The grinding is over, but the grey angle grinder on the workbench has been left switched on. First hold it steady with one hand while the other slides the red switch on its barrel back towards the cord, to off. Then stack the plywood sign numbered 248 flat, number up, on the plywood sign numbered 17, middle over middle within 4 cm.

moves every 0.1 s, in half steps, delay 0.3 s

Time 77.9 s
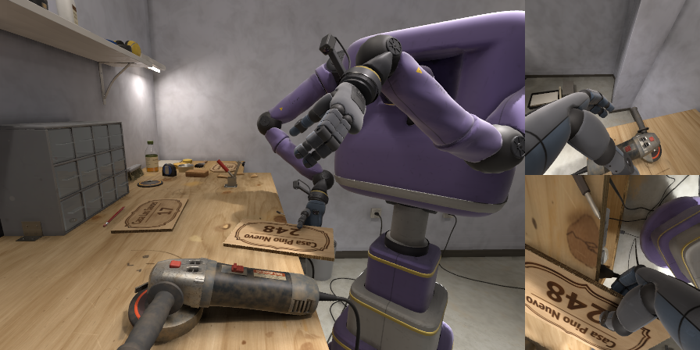C514 R528582426452510413506599509010t517525606i526551607m507551607e508509496 L515510348428568514495475597082t517511604i526408607m507408607e611514373

Rt501510497i500492496m500495498
Rt502521492i500485492m500491496
Rt503528487i500480488m500488494
R502494501
R497474501499500502500i500480488m500488494
R490450503497500503500
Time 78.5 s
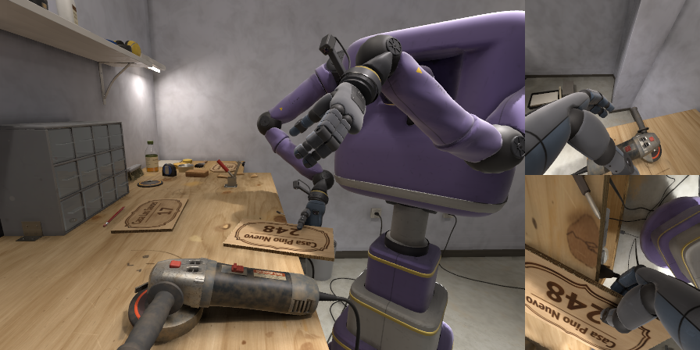C514 R528582426452511413506599509004t517529605i526548607m507548607e508509496 L515510348428568514495475597082t517511604i526408607m507408607e611514373

R482424502494498504500e475454523
R477406505494500504500
R471398505494502504500
R464404506494506504500t502528487i500482490m500490496
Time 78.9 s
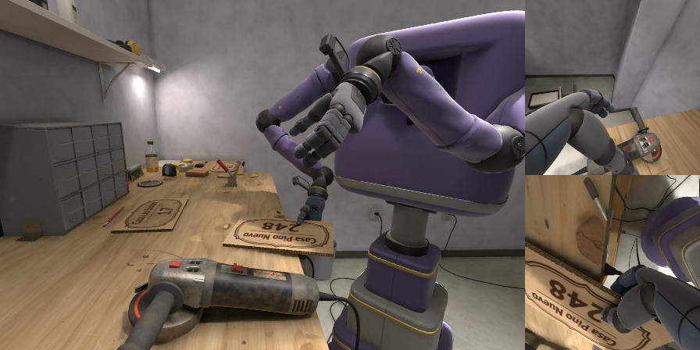C514 R527577427452509413505600508003t517529605i526548606m507548606e507506498 L515510348428568514495475597082t517511604i526408607m507408607e611514373

R442430509495514502500
R421458513497524501500
R408478514499530502500
R403488517500534500500
